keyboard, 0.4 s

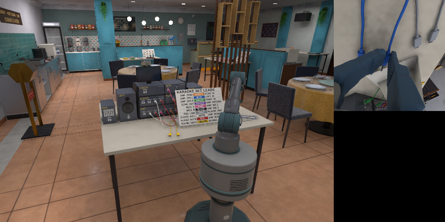R 560 670 1710, -35 88 -31, -21 -40 -89, 10. Base. Camera 1511, 0 36 93, 100 1 0

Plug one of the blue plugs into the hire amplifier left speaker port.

> d13 r39 s8 i5 l3 x10
